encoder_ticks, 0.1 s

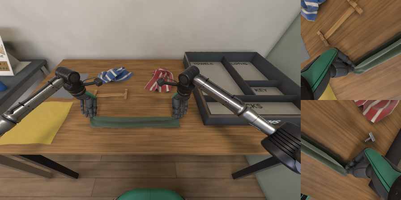R joints 51 32 -54 93 52 -97 45, 457 -126 50, -57 0 -82, 82 0 -57, 0, tips 16 41 126, 23 50 125, 3 45 124, -13 47 122, -28 49 109. L joints 42 49 -40 93 57 -93 27, 459 283 51, -56 0 -83, -83 0 56, 0, tips 14 -48 124, 22 -56 127, 3 -49 126, -13 -47 122, -28 -49 109. Torso joints 282. Base. Head 0 43. Camera 120 0 535, 67 0 -74, 0 -100 0
2630,2415,1439,3101,2643,942,2563,0,16,41,126,23,50,125,3,45,124,-13,47,122,-28,49,109,2529,2604,1592,3103,2701,988,2359,0,14,-48,124,22,-56,127,3,-49,126,-13,-47,122,-28,-49,109,282,0,0,2048,2047,2536

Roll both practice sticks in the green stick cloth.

2651,2382,1436,3026,2661,928,2532,0,18,68,115,19,35,120,4,41,122,-13,47,122,-28,50,109,2568,2561,1571,3029,2696,958,2333,0,17,-70,114,20,-40,121,4,-42,122,-13,-47,122,-27,-49,109,282,0,0,2048,2047,2536
